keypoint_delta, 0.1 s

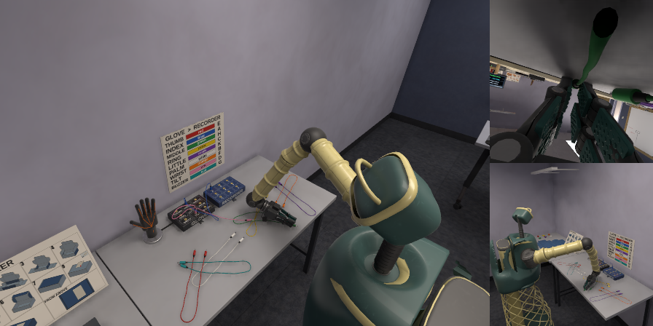R 278 1122 1059, 87 36 -33, 35 0 94, 11. Base. Camera 1152, 2 58 82, 100 -3 0

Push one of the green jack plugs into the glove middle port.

R500497500504500511496500491 B500500500
